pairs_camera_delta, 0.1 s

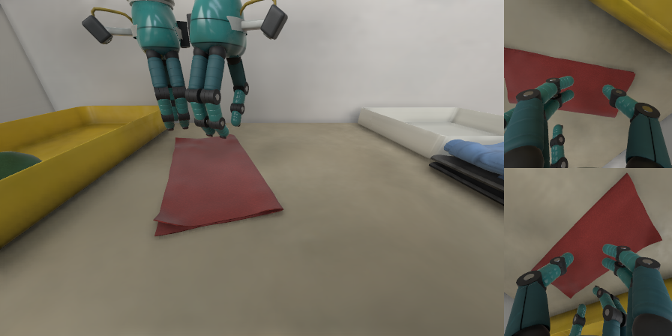R -39 -73 279, -1 88 48, -39 44 -81, 42, tips 0 -30 146, 12 29 147, -12 29 147. L -135 -91 314, 1 88 48, -41 -43 80, 42, tips 0 30 145, 12 -29 146, -12 -29 147. Base. Head 0 29. Camera 154, 0 -88 -48

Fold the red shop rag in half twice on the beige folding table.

R: position x=+2 y=-2 z=+7 rotation rx=+0.0 ry=-8.4 rz=-4.6 grip=-1 thumb thumb_x=+0 thumb_y=+0 thumb_z=+0 index index_x=+0 index_y=-1 index_z=+0 middle middle_x=+0 middle_y=+0 middle_z=+0 | L: position x=+3 y=+6 z=-6 rotation rx=+0.0 ry=+1.7 rz=+1.0 grip=+1 thumb thumb_x=+0 thumb_y=-1 thumb_z=+0 index index_x=+0 index_y=+0 index_z=+0 middle middle_x=+0 middle_y=+0 middle_z=+0 | head pan=+0.0 tilt=+0.1
